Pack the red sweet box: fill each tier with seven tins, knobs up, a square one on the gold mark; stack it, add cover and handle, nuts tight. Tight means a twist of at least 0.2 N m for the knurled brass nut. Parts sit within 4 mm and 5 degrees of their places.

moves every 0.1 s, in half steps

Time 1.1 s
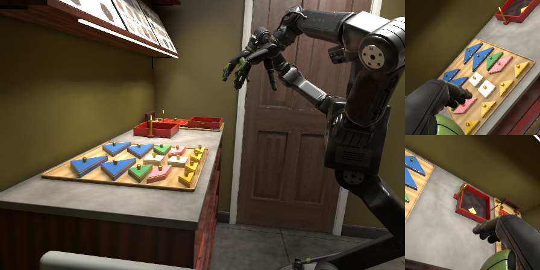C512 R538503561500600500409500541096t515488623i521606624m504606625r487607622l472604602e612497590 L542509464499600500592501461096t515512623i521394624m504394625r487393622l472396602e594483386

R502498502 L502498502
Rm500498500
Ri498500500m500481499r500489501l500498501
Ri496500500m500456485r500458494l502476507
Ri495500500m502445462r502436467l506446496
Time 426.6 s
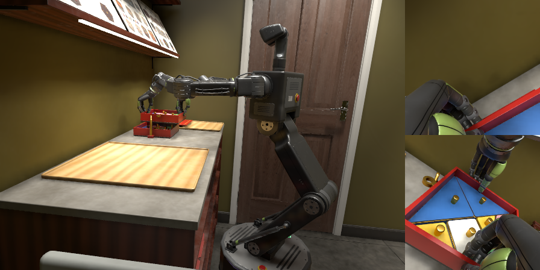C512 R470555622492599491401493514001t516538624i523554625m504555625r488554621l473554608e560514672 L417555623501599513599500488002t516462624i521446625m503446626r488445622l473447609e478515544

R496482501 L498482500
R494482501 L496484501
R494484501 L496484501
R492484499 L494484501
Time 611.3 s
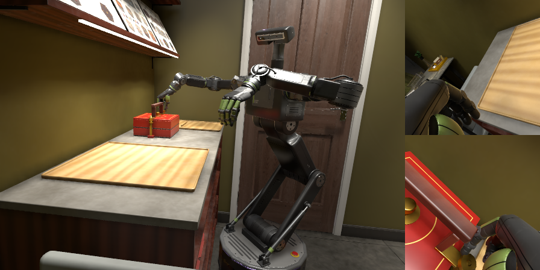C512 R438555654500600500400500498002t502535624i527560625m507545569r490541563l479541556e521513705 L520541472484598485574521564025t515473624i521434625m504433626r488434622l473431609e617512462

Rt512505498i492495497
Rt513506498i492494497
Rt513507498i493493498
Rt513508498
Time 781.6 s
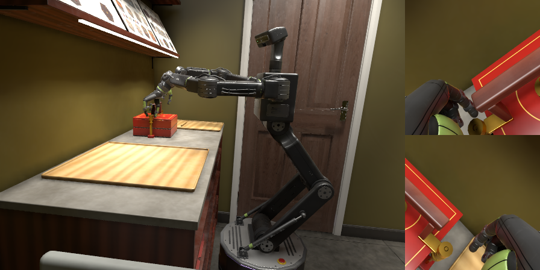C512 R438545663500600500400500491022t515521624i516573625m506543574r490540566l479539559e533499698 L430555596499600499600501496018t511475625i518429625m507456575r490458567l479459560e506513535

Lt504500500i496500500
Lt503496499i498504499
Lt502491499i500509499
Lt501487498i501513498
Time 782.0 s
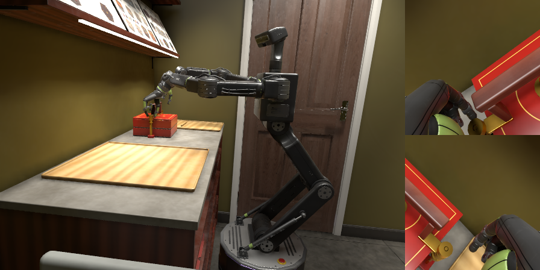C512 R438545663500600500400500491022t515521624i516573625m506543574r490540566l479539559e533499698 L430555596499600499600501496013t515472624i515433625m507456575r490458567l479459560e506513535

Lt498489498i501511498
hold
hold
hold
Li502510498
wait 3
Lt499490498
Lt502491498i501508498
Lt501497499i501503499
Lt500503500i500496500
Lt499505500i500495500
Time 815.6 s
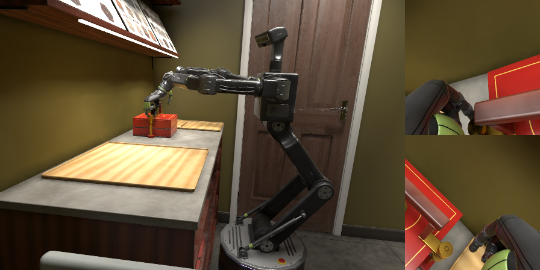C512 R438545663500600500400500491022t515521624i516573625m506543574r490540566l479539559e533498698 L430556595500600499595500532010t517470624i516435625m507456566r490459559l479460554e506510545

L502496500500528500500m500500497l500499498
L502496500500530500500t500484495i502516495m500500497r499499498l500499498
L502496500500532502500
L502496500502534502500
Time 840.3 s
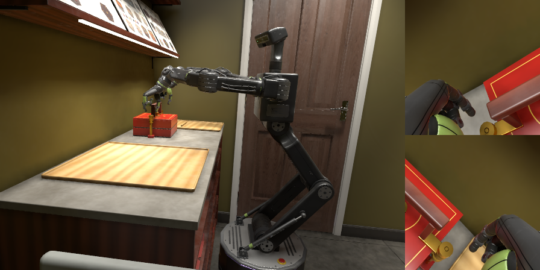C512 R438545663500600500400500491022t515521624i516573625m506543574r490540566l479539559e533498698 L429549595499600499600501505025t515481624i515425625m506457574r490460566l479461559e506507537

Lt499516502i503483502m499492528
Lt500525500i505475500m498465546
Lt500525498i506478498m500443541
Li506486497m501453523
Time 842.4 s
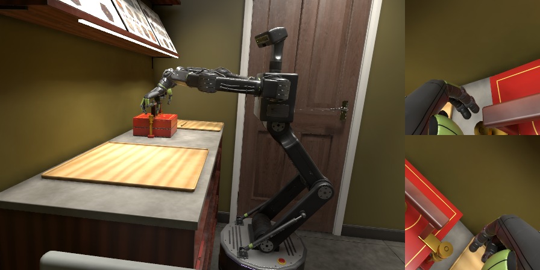C512 R438545663500600500400500491022t515521624i516573625m506543574r490540566l479539559e533498698 L429552595500600499595501530043t515482624i524424626m506425625r490460566l479461559e506508543

L504504499500488500500t500498500i500503500m500502500r500499500
L504504499500490500500t500495500i500504500m500503500r500500499
L502506498500492500500t500500501i500501500m500501500r500500501
L502506498500494500500m500500501
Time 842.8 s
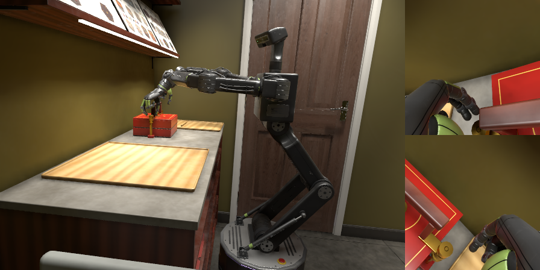C512 R438545663500600500400500491022t515521624i516573625m506543574r490540566l479539559e533498698 L429553595500600499593501536036t515478624i523428625m506427625r490460566l479461559e506509546

L504506499500494500500t500501500
L504506497500494500500
L504506497500494500500
L502504498500496500500
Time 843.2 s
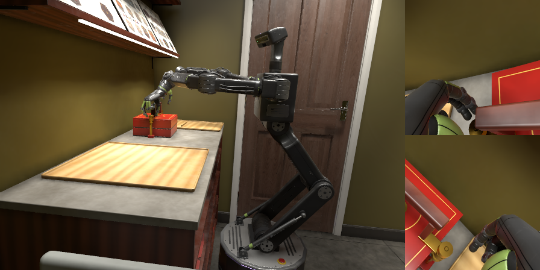C512 R438545663500600500400500491022t515521624i516573625m506543574r490540566l479539559e533498698 L429555596500600499591501541038t515479624i524427625m506427626r490460566l479461559e506509547

L502502498500496500500
L504500497
hold
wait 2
Lt500495500i500504500m500506499
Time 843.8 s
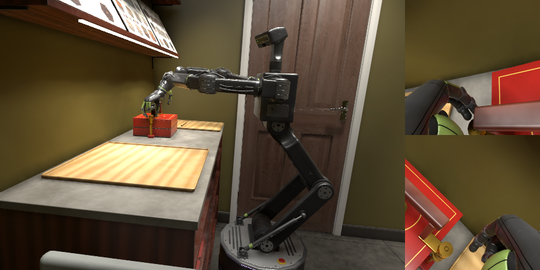C512 R438545663500600500400500491022t515521624i516573625m506543574r490540566l479539559e533498698 L429556595500600498591501542038t515479624i524427625m506427626r490460566l479461559e506510548

hold
Lt500495500i500504500m500506500
Lt500495500i500504500m500505500
Lt500496500i500504500m500505500
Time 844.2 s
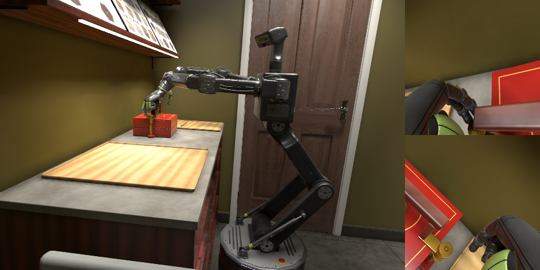C512 R438545663500600500400500491022t515521624i516573625m506543574r490540566l479539559e533498698 L429556596500600499591501542026t515474624i523432625m506434625r490460566l479461559e506510548

Lt500496500i500504500m500505500
Lt499500500i500504500m501500500
Lt500501500i500504501
Lt500498499i500499500m500502499
Lt501487496i499504498m499507497r500500498l500500499
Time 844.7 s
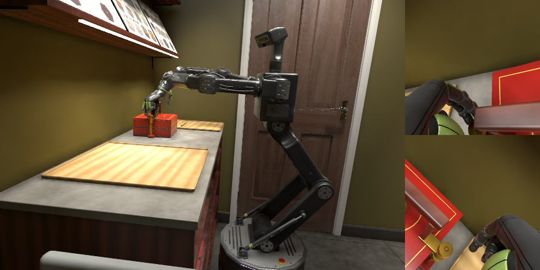C512 R438545663500600500400500491022t515521624i516573625m506543574r490540566l479539559e533498698 L429556595500600499591501542023t515473625i524436626m507435625r490460566l479461559e506510548

Lt502478493i499509496m499511496r500500497l500500497
Ll501500497
Li499509497m500510496r500500497
Lt502480494i498509497m500510496r500500497l501499498
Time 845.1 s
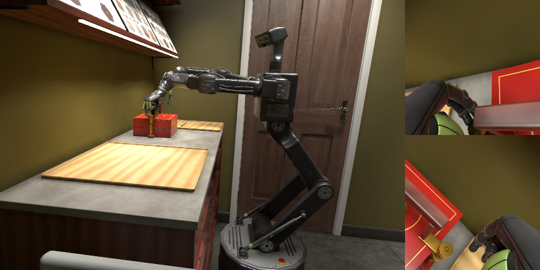C512 R438545663500600500400500491022t515521624i516573625m506543574r490540566l479539559e533498698 L429556595500600498591501542019t515470624i524436625m506437625r490460563l479461556e506510548

Lm500511496l500500498
Lt503479493i498510497r500500497l500500498
Lt503478493r500500497l500500498
Ll500499498
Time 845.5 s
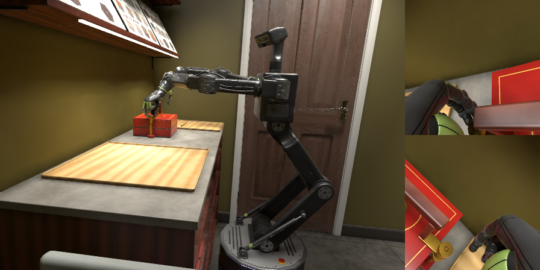C512 R438545663500600500400500491022t515521624i516573625m506543574r490540566l479539559e533498698 L429556595500600498591501542018t515470624i523436625m507437625r491460560l479460554e506510548

Lt503477492m499512495r500499497l500499498
L502498500500502500500i499511497l500499498
L502498500500506500500t503476491e502494498
Re495506497 L502498498502510500500t503474490i499512496m499513494r499499499l500499499
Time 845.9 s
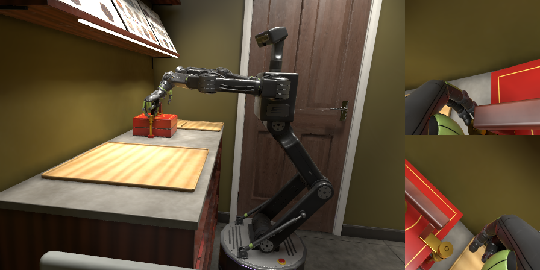C512 R438544663500600500400500491022t515521624i516573625m506543574r490540566l479539559e533498698 L429556595500600498592500540018t515470624i524436625m506437625r491459557l479459551e506509548

L502498498502512500500t503473490i498513496m499514494
L504498497500512502500r499498499
L502496500500514502500
L502498500500516500500
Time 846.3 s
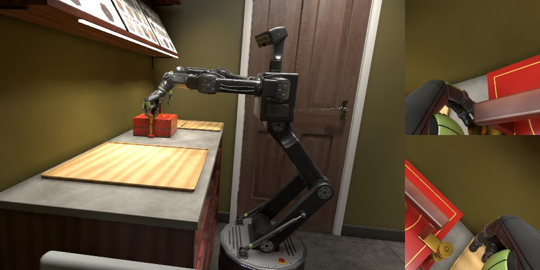C512 R438545663500600500400500491022t515521624i516573625m506543574r490540566l479539559e533499698 L429556596500600499595501530018t515470624i524437625m505438625r490458556l478458551e506510544

L502498500500518500500
L502498500500518500500
L502498498500518500500
L502498498500520500500
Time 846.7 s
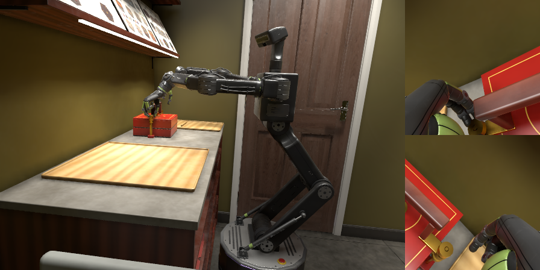C512 R438545663500600500400500491022t515521624i516573625m506543574r490540566l479539559e533499698 L429556596500600498598501519018t515470624i524437625m505438625r490457556l478458551e506510541

L502498500502520500500
L502498500502520500500e501498486
L502498500500522500500
L502498500500522500500
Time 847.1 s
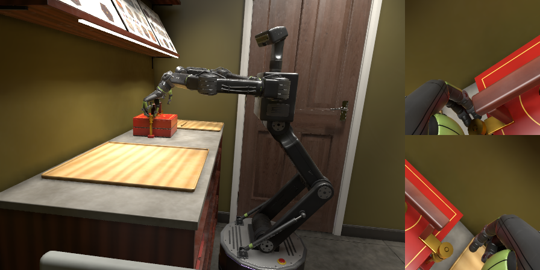C512 R438545663500600500400500491022t515521624i516573625m506543574r490540566l479539559e532498698 L430556596500600499600500501018t515470624i524437625m505438625r490457556l478458551e506510537

L502498500500522500500
L502498500500522500500
L502498500500520500500
L502498500502520500500
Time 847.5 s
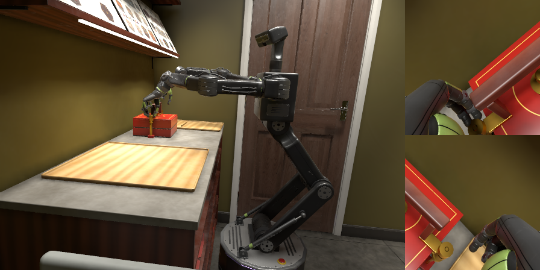C512 R438545663500600500400500491022t515521624i516573625m506543574r490540566l479539559e532498698 L430556596500600499599500486018t515470624i524437625m505438625r490457556l478458551e506511534

L502498500502520502500
L502498500500520502500
L502498500500518500500t501473489
L502498500500516500500
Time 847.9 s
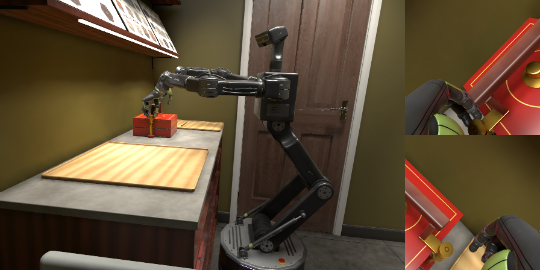C512 R438545663500600500400500491022t515521624i516573625m506543574r490540566l479539559e533498698 L430556596499600499596500472017t515470624i524437625m505438625r490457556l478458551e506512532

L502496500500516500500
L502496500500516500500
L502498500500514500500
L502498500500512500500
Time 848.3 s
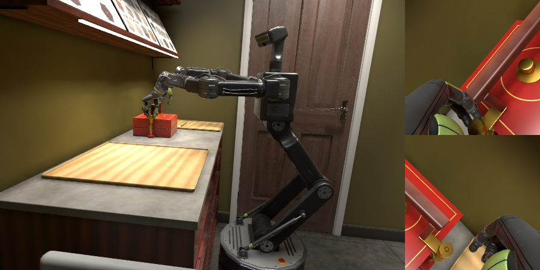C512 R438545663500600500400500491022t515521624i516573625m506543574r490540566l479539559e533498698 L430556596499600499592500462017t515470624i524437625m505438625r490457556l478458551e506513531

L502496500500510500500
L502496500500508500500
hold
hold
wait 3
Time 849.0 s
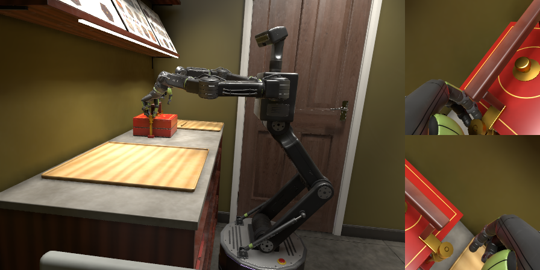C512 R438545663500600500400500491022t515521624i516573625m506543574r490540566l479539559e533498698 L430556596499600499590500457018t515470624i523437625m505438625r490457556l478458551e506513530

Lt500478492i498510496m500510495
Lt500491498i499504499m500504499
Lt500501500i500499500m500499500
Lt500503500i500497500m500497500
Lt500504500i500495500m500495500
Lt500506500i500492500m501491500r500502503l500500502
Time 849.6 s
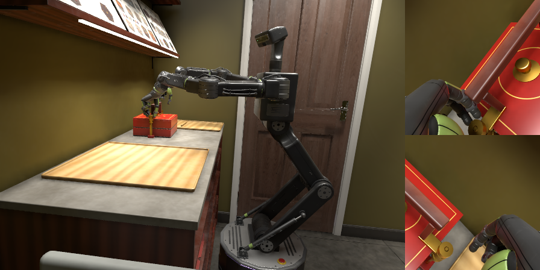C512 R438545663500600500400500491022t515521624i516573625m506543574r490540566l479539559e533498698 L430555596499600499590500457026t515474624i523433625m505434625r490457556l478458551e506513530

Li500495500m501493500r500502506l500501504
Lm501496500r500502506l501502506
L504500497500498500500t500501500r500500503l500501504
L504500497500490500500r500500502l500500503
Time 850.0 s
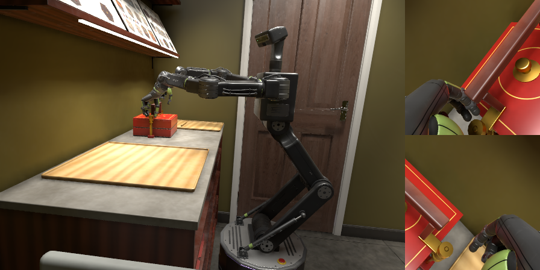C512 R438545663500600500400500491022t515521624i516573625m506543574r490540566l479539559e533498698 L430556596499600499591500459035t515478624i523429625m506429625r490460562l478460557e506513530

L504498497500480500500r500500502l500500502
L504496499502474502500r500501503
L504498499500472502500r500500502e498490511
L502498498500470500500r500500502l500501501e497486519
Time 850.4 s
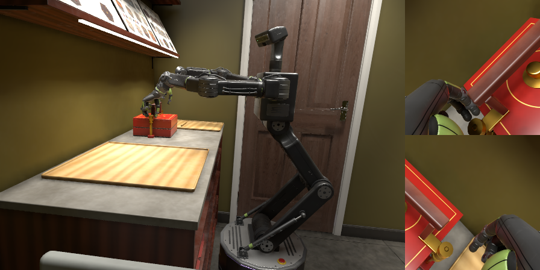C512 R438545663500600500400500491022t515521624i516573625m506543574r490540566l479539559e533498698 L430556596499600499597501477035t515478624i523429625m506429625r490460565l478460558e506512531

L502496500500468500500
L504498497500466500500
L504498499500466500500l501500501
L502498500500464500500
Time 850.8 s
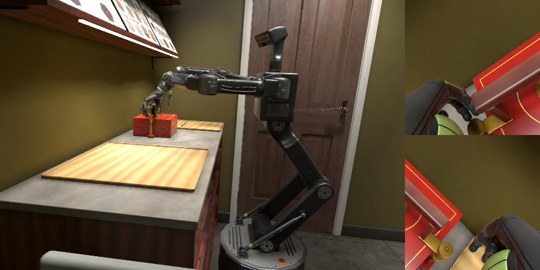C512 R438545663500600500400500491022t515521624i516573625m506543574r490540566l479539559e533498698 L430556596499600499600501502035t515478624i523429625m506429625r490460566l479461560e506510535

L502496498500464500500
L504496497500466500500
L504496497500468500500
L504498499500468500500
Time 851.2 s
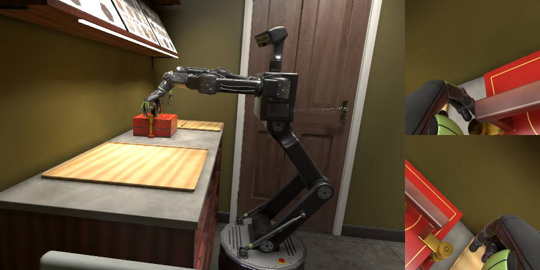C512 R438545663500600500400500491022t515521624i516573625m506543574r490540566l479539559e533498698 L430555596500600500596500528035t515478624i523429625m506429625r490460566l479461560e506510542

L504498499498470500500
L504498497498472500500
L502498498500476500500
L502498498500484500500
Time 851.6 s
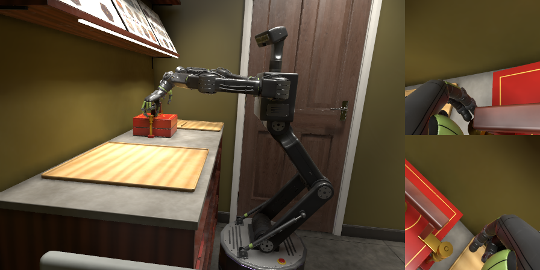C512 R438545663500600500400500491022t515521624i516573625m506543574r490540566l479539559e533498698 L429556596500600499589501546035t515478624i523429625m506429625r490460566l479461560e506509549

L504498497
hold
hold
Lt500495500i500504500m500504500
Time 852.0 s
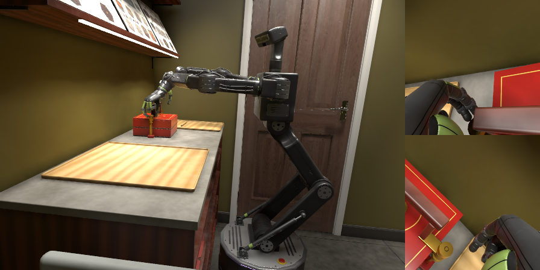C512 R438545663500600500400500491022t515521624i516573625m506543574r490540566l479539559e533498698 L430556596500600499588501547035t515478624i523429625m506429625r490460566l479461560e506509550

Lm500505500
Lt500495500i500504500
Lt500495500i500504500m500505500
Lt500496500i500504500m500505500
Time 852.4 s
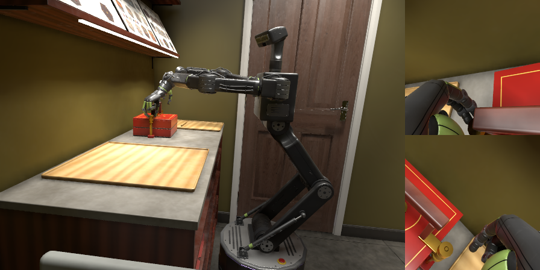C512 R438545663500600500400500491022t515521624i516573625m506543574r490540566l479539559e533498698 L430556596500600499588501547023t515472624i523434625m506434625r490460566l479461560e506509550

Lt500496500i500504500m500505500
Lt500497499i500501500m500502499
Lt501486496i499506498m500506497r500500498l500500498
Lt503476491i499511496m500511495r500500497
Lt503473489i498513495m500513494l501500497
Lt504473490i498514496m499514494r500500497l501500497
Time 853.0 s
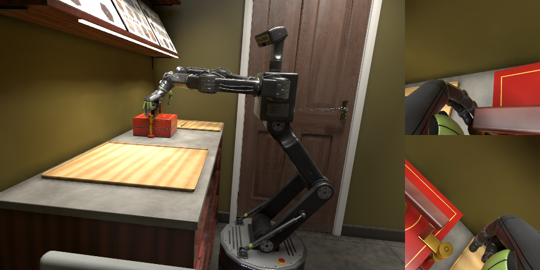C512 R438545663500600500400500491022t515521624i516573625m506543574r490540566l479539559e533498698 L430556595500600499588501547018t514469624i524436625m506436625r490460564l479461558e506509550

L502496500500506500500t504474490r500500497
L502496498500512500500l500500498
L504498497502516500500r500500497l500500498
L504498499502518500500e499494484
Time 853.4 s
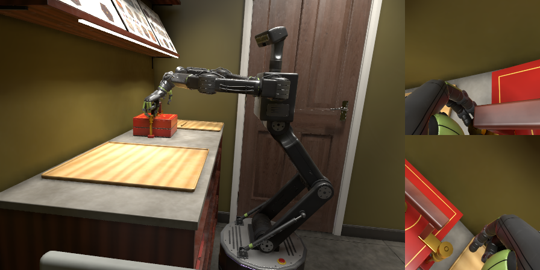C512 R438545663500600500400500491022t515521624i516573625m506543574r490540566l479539559e533498698 L430556595500600499592501540018t515469624i523436625m505437625r490460561l479461555e506510547

L502498500500520500500m500512495r500499497l500499498e501496484
L502498500500522500500
L502498500500526500500
L502498500500528500500t502474490r500499498l500499498
